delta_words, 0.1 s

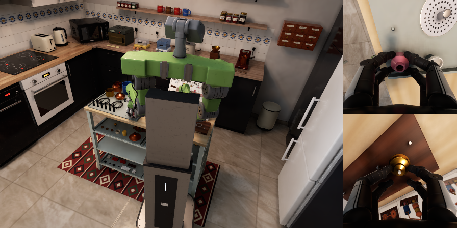R 150 1047 1474, 0 100 0, -55 0 83, 31, tips 19 -24 146, 18 24 147, -18 23 147, -18 -23 147. L -261 1080 1493, 0 100 0, 50 0 86, 16, tips 19 16 146, 18 -17 146, -18 -17 145, -18 17 145. Base. Camera 1109, 3 58 82, 100 -6 0

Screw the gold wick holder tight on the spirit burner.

R left 6 away 6 ccw 30 open 1t500500500i500500500m500500500r500500500 L right 0 close 15t499492497i505513495m505512496r505486495 B500500500
